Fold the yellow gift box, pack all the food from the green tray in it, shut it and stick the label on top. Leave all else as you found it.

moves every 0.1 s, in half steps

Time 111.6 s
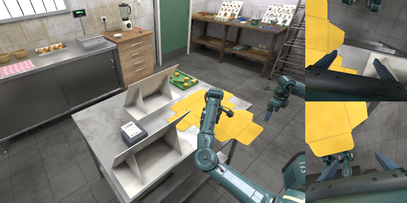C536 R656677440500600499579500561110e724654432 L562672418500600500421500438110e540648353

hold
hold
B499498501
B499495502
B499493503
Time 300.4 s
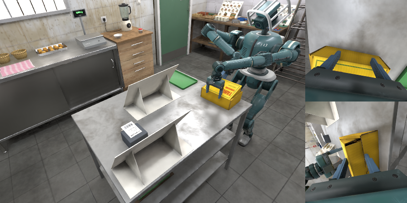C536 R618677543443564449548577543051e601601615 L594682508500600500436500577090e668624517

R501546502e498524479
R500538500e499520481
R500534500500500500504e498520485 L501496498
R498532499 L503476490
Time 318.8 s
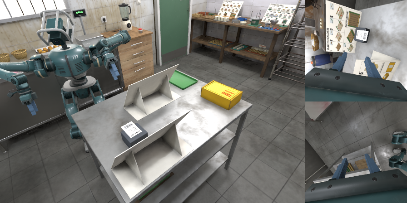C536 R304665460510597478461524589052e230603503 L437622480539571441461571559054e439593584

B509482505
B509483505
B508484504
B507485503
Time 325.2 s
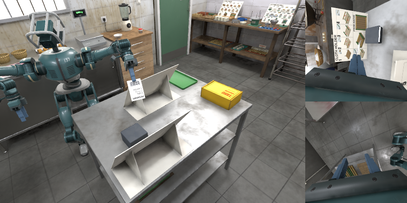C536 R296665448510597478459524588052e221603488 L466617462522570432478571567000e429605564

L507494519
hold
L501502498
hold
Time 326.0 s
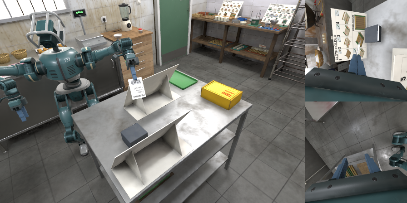C536 R297665448510597478459524588052e221602488 L467617463521571432479571567000e431605566

B497506498
B497507498
B496508498
B495510498
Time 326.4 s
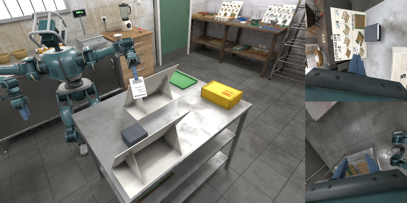C536 R298665451510597478460524588052e223602491 L469617465521571432479571568000e433605568

B494511497
B493513497
B493514497
B493515496
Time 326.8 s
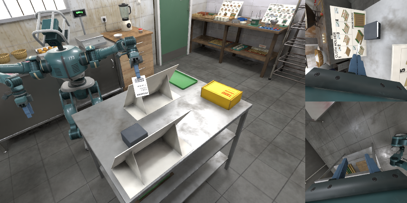C536 R301665456510597478460524589052e226602497 L472617468520571432480571568000e437605571

B492516496
B491518496
B490519495
B490520495
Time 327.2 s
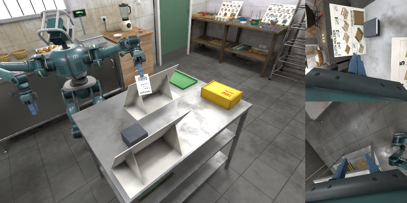C536 R305665461510597478461524589052e230602504 L475617472519571432481571568000e442605575

B489521495
B489522495
B488523494
B488525494
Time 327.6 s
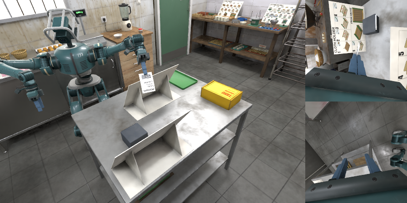C536 R310665469510597478463524590052e236602513 L481617477518571432482571568000e449605581

B487526493
B487527493
B486528493
B485529493
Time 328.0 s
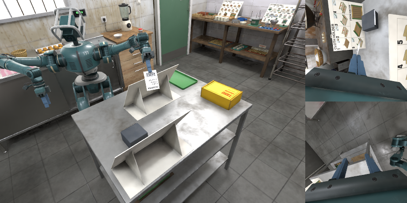C536 R317665480509597478465524591052e244602524 L488617483516571431483571569000e458605588

B485530493
B485531493
B484532492
B483532492
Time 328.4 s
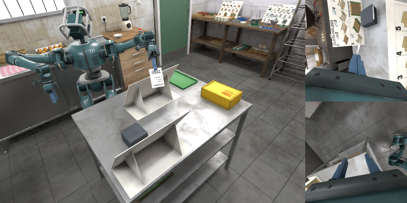C536 R325665491508597478467524591052e252602536 L496617490515571431485571569000e468605595

B483533492
B483534492
B483535491
B482536491
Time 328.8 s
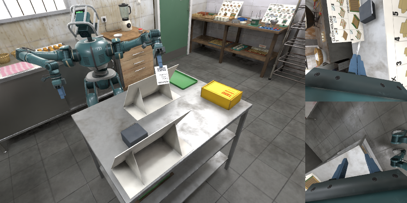C536 R334665503508597477469524592052e262602550 L505617498513571430487571569000e479605603

B482537491
B481537491
B481537491
B481538491
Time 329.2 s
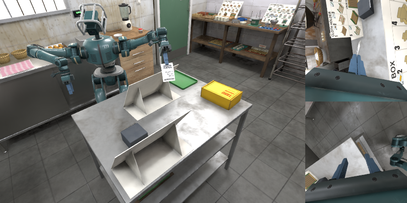C536 R344665515507597477472524593052e273602564 L514617506511571430488571570000e492605612

B481539491
B480540490
B480540490
B480540490
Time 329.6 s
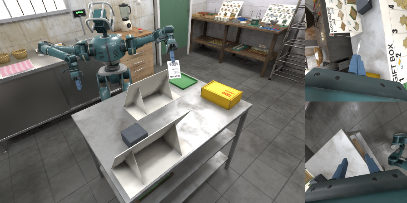C536 R355665528507597477475524594052e286602579 L525617514509571430491571570000e505605620

B480540490
B480541490
B479542490
B479542490
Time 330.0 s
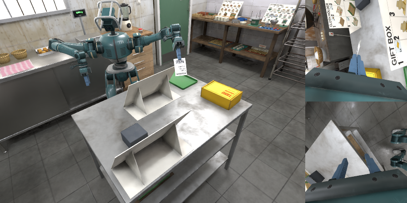C536 R367665541506597477477524594052e299602594 L536617522507571430493571570000e520605629

B479542490
B479542490
B479542490
B479542489
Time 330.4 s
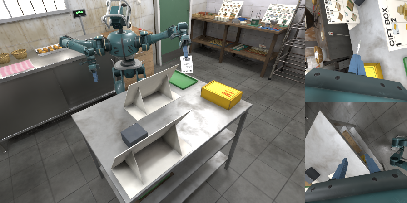C536 R379665554505597477480524595052e313602609 L548617530505571429495571570000e535605637

B479542489
B479542490
B479542490
B479542490
